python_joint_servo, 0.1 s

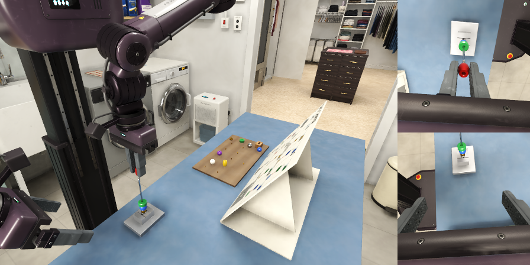R joints -13 51 -4 103 -76 1 4, 326 -224 161, 0 67 -74, 100 0 0, 110. L joints 83 1 -113 98 -67 -10 96, 326 -50 177, 0 0 -100, -100 0 0, 16. Torso joints 915. Base. Camera 704 -319 510, -52 72 -47, 81 58 0
right.servo_j([-0.228, 0.895, -0.075, 1.794, -1.319, 0.016, 0.069])
right.gripper.move(0.110)
left.servo_j([1.446, 0.023, -1.979, 1.717, -1.177, -0.181, 1.684])
left.gripper.move(0.016)
torso.move(0.915)
base.move(0.000, 0.000, 0.000)

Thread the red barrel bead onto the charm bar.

left.servo_j([1.441, 0.015, -1.980, 1.709, -1.177, -0.182, 1.685])
left.gripper.move(0.013)
